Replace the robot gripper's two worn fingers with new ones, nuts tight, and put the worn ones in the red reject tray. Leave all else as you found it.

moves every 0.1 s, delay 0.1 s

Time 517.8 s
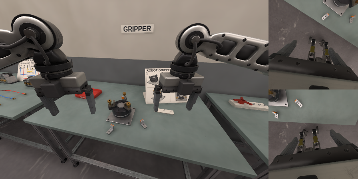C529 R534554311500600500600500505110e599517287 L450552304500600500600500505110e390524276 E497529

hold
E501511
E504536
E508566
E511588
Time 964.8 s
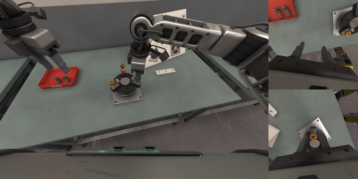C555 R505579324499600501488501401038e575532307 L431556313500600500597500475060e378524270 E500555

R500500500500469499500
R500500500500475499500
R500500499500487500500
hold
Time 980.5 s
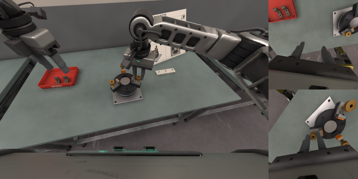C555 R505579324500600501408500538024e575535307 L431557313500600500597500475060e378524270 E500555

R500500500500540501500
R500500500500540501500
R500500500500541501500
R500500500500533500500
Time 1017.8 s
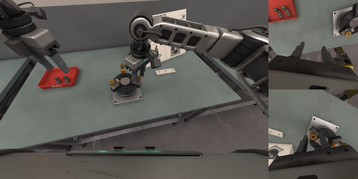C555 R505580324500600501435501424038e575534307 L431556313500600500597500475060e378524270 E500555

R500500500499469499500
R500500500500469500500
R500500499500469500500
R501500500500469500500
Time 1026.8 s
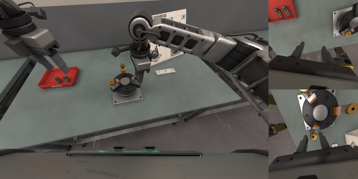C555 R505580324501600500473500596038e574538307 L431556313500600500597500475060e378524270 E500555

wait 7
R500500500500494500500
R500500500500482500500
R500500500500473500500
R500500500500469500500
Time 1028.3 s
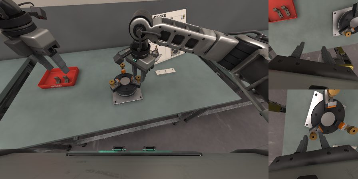C555 R505580324501600501425500566038e574536307 L431557313500600500597500475060e378524270 E500555

R500500500500469499500
R500500500500469499500
R499500500500469500500
R499500500499469500500
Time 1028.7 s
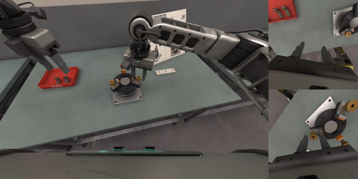C555 R505580324501600501403501525038e574535307 L431556313500600500597500475060e378524270 E500555

R500500500499469500500
R500500500500469500500
R501500500500469500500
R501500501500469500500
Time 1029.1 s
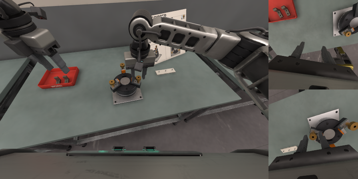C555 R505580324501600501402501479038e574535307 L431557313500600500597500475060e378524270 E500555

R500500501500469500500
R500500500500469500500
R500500500500468500500
R500500500500468500500
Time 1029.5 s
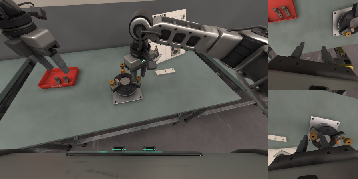C555 R505580324500600501422501438038e575534307 L431557313500600500597500475060e378524270 E500555

R500500500500469500500
R500500500500469500500
R500500500500469500500
R500500500500469500500
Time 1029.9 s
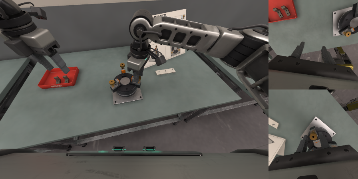C555 R505580324500600501459501409038e575533307 L431556313500600500597500475060e378524270 E500555

R500499500500469500500
R500499500500469500500
R500500500500469499500
R500501500500475499500
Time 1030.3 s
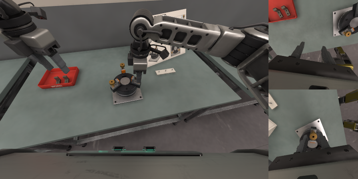C555 R505579324500600501504501400038e575532307 L431556313500600500597500475060e378524270 E500555

R500500500499487500500
hold
R501500500500500500500
hold
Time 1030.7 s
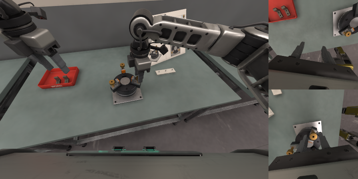C555 R505579324500600500527500404038e575532307 L431556313500600500597500475060e378524270 E500555

R500500499
hold
hold
hold
R500500500500500500494
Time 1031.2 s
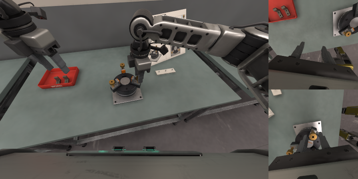C555 R505580324500600501527500404038e575532307 L431556313500600500597500475060e378524270 E500555

hold
R500500500500500500494
hold
R500500500500500500494
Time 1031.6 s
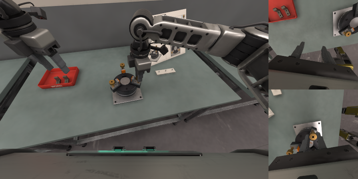C555 R505579324500600501527500404025e575532307 L431556313500600500597500475060e378524270 E500555

hold
hold
hold
R500500500500500500494
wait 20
R500500500500507500500
R500500500500523500500
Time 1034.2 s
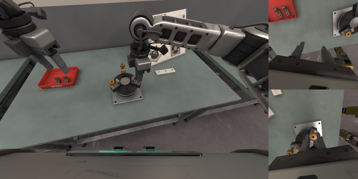C555 R505580324500600501523501403024e575532307 L431556313500600500597500475060e378524270 E500555

R500500500500536500500
R500500500500540500500
R500500500500540500500
R500500500500540500500
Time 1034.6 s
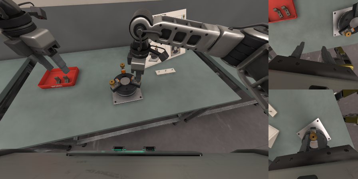C555 R505580324500600501475501403024e575533307 L431556313500600500597500475060e378524270 E500555

R500500500501540500500
R500500500501540500500
R500500500501541500500
R500500500500541500500
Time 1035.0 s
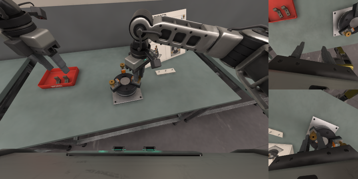C555 R505580324501600501425501434024e575533307 L431556313500600500597500475060e378524270 E500555

R500500500500540500500
R500500500501540500500
R500500500501541500500
R500501500500541501500
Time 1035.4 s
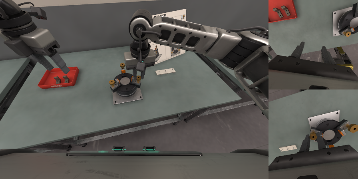C555 R505580324501600501400501495024e574535307 L431556313500600500597500475060e378524270 E500555

R500501500500541501500
R500500500500541500500
R500500500500541500500
R500500500500541500500
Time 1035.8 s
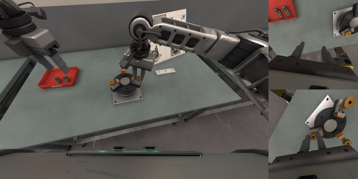C555 R505580324501600501411500545024e574536307 L431557313500600500597500475060e378524270 E500555

R500500500500541500500
R500500500500541500500
R500500500500541500500
R500500500500533500500
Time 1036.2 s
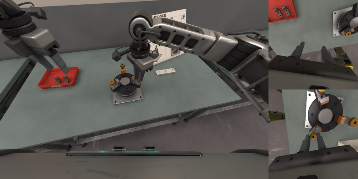C555 R505580324501600500452500588024e574537307 L431557313500600500597500475060e378524270 E500555

R500500500500518500500
hold
hold
R500500500500500500515
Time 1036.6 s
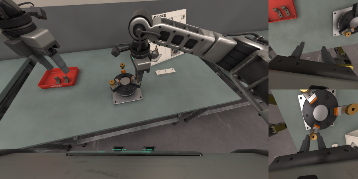C555 R505580324501600500473500596024e574537307 L431556313500600500597500475060e378524270 E500555

R500500500500500500514
hold
hold
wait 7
R500500500500494500500
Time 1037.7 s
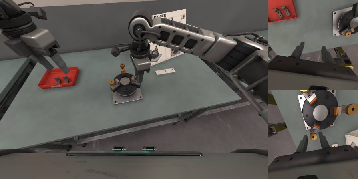C555 R505580324501600500473500596038e574537307 L431556313500600500597500475060e378524270 E500555

R500500500500482500500
R500500500500472500500
R501500500500469500500
R501500500500469500500
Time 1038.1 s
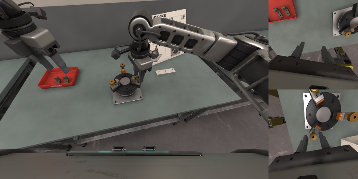C555 R505580324501600500446500584038e574537307 L431556313500600500597500475060e378524270 E500555

R500500500500469500500
R500500500500475500500
R500500500500487500500
hold
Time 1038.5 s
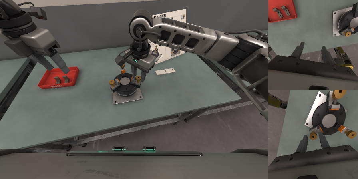C555 R505580324501600501419500559038e574536307 L431556313500600500597500475060e378524270 E500555

hold
hold
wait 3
R500500500500500500462
hold
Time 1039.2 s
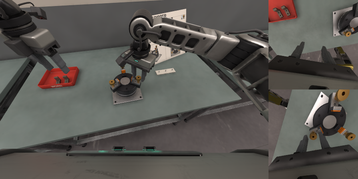C555 R505580324501600501417500556038e574536307 L431556313500600500597500475060e378524270 E500555

hold
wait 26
R500500500500502500500
R500500500500506500500
R500500500500509500500
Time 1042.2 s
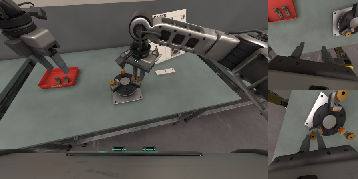C555 R505580324501600501418500557024e574536307 L431557313500600500597500475060e378524270 E500555

R500500500500511500500
R500500500500511500500
R500500500500511500500
R500500500500510500500
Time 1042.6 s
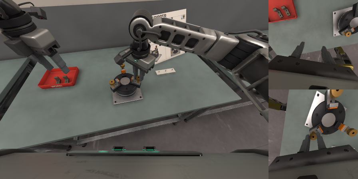C555 R505580324501600501426500568024e574536307 L431556313500600500597500475060e378524270 E500555

R500500500500508500500
R500500500500506500500
R500500500500505500500
R500500500500504500500
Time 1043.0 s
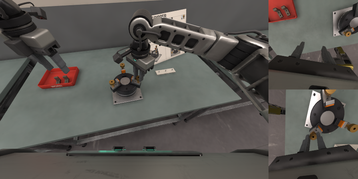C555 R505580324501600501434500575023e574536307 L431556313500600500597500475060e378524270 E500555

R500500500500504500500
R500500500500505500500
R500500500500505500500
R500500500500504500500
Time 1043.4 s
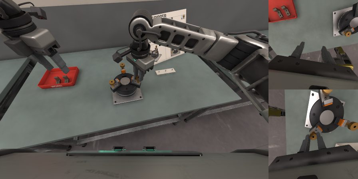C555 R505580324501600501438500578023e574537307 L431556313500600500597500475060e378524270 E500555

R500500500500499500500
hold
hold
hold
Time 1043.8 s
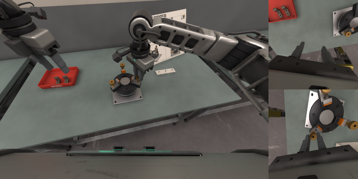C555 R505580324501600501439500579023e574537307 L431556313500600500597500475060e378524270 E500555

hold
R500500500500499500514
hold
R500500500500500500500
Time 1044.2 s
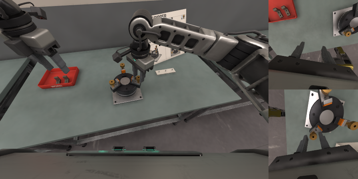C555 R505580324501600501438500578037e574537307 L431556313500600500597500475060e378524270 E500555

hold
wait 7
R500501500500500500493
hold
R501501500
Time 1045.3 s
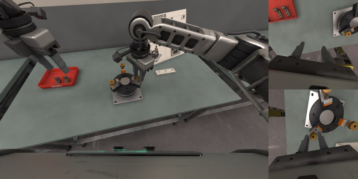C555 R505580324501600501438500579030e574537307 L431556313500600500597500475060e378524270 E500555

hold
hold
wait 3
R500500500500500500470
hold
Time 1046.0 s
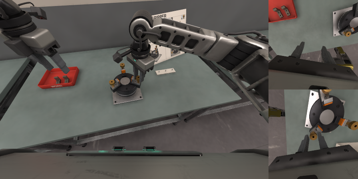C555 R505580324501600501438500579030e574537307 L431556313500600500597500475060e378524270 E500555

hold
R500500500
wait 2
R500500500500502500500
R500500500500504500500
R500500500500505500500
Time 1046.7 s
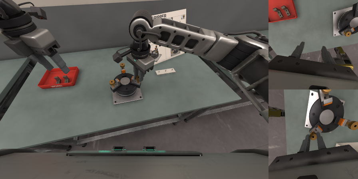C555 R505580324501600501439500579023e574537307 L431556313500600500597500475060e378524270 E500555

R500500500500506500500
R500500500500505500500
hold
R500500500500503500500
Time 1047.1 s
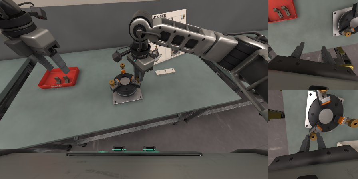C555 R505580324501600501443500582023e574537307 L431556313500600500597500475060e378524270 E500555

R500500500500503500500
R500500500500503500500
hold
R500500500500503500500
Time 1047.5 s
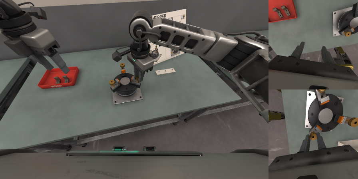C555 R505580324501600501445500584023e574537307 L431556313500600500597500475060e378524270 E500555

hold
R500500500500503500500
hold
R500500500500503500500
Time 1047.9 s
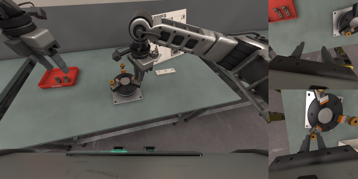C555 R505580324501600501447500585023e574537307 L431556313500600500597500475060e378524270 E500555

R500500500500503500500
R500500500500504500500
R500500500500505500500
R500500500500504500500
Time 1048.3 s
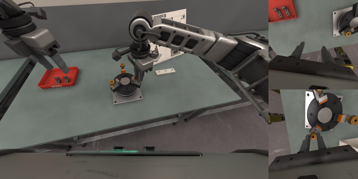C555 R505580324501600501450500586023e574537307 L431556313500600500597500475060e378524270 E500555

R500500500500503500500
R500500500500503500500
R499500500500503500500
R499500500500503500500
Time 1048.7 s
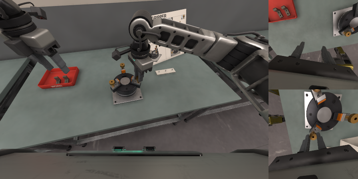C555 R505580324501600501453500588023e574537307 L431556313500600500597500475060e378524270 E500555

R499500500500503500500
R499500500500504500500
R499499500500505500500
hold
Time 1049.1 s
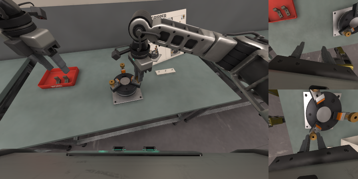C555 R505580324501600501456500590024e574537307 L431556313500600500597500475060e378524270 E500555

hold
R499499500500502500522
hold
R500500500
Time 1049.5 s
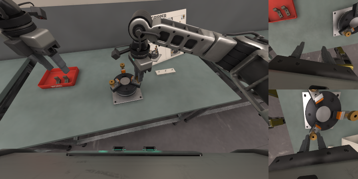C555 R505580324501600501459500591046e573537307 L431556313500600500597500475060e378524270 E500555

hold
hold
hold
R501491500500499500503e502489501
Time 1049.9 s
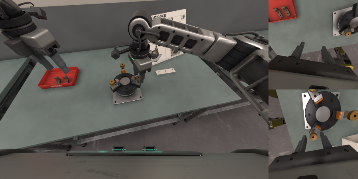C555 R505580324501600500459500591046e573537307 L431556313500600500597500475060e378524270 E500555

R501480500500499500509e503478502
R502470500e503472502
R505467500500500500506e505469500 Le500499500
R514470499e514471496
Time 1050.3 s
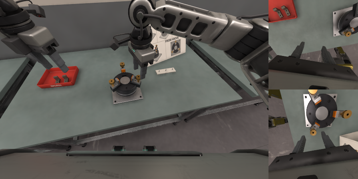C555 R505570324501600501458500591061e573529308 L430556313500600500597500476060e377525270 E500555

R524478497500500500505e524474491
R533486494 Le500502500
R536487494499501500506
R537488494
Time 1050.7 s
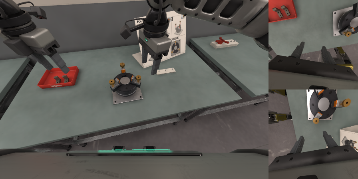C555 R517561323501600501459500591072e583519304 L431556314500600500597500475060e378525270 E500555

R538491494500500500506
R539490495e533491478
R539489495500500500506
R538488494
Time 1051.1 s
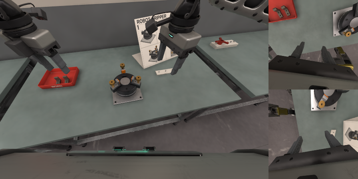C555 R536557320501600501459499591084e601516293 L431557313500600500597500475060e378525270 E500555

R538488493499500499504e526496475
R535489493 Le500500500
R530490494500500500503
R523493496500500500500
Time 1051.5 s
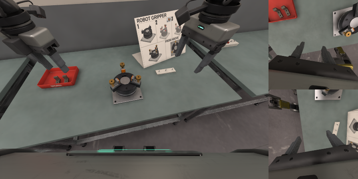C555 R549551317501600500459500591091e609514285 L431555314500600500597500475060e378524270 E500555

R517496497
R509497499
hold
R500500500
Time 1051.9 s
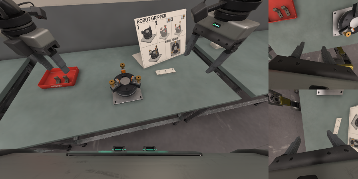C555 R555550316501600500459500591091e614515280 L431556313500600500597500475060e378524270 E500555

hold
hold
hold
hold
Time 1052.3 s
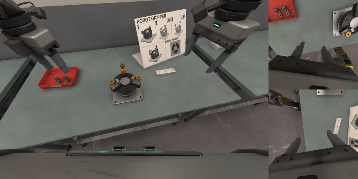C555 R555550316501600500459500591091e614515280 L431556313500600500597500475060e378524270 E500555

hold
hold
hold
hold
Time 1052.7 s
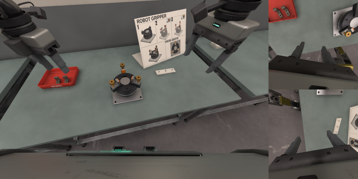C555 R555550316501600500459500591091e614515280 L431556313500600500597500475060e378524270 E500555

done
